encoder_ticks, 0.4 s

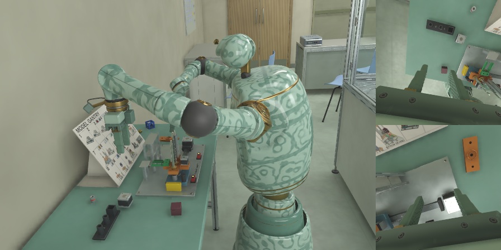R joints 120 43 -103 126 -124 98 59, 464 -161 129, 21 -2 -98, -12 -99 0, 66. L joints 148 59 -114 90 -117 131 -19, 503 386 297, 1 0 -100, 0 -100 0, 46. Torso joints 214. Base. Camera 142 1220 704, 17 -91 -37, -99 -15 -8
3413,2539,880,3480,642,3161,2724,66,3726,2721,753,3073,721,3541,1836,46,214,0,0,2048

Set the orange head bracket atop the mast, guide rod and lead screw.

3348,2674,818,3414,586,3069,2605,66,3726,2721,753,3073,720,3541,1836,46,214,0,0,2048
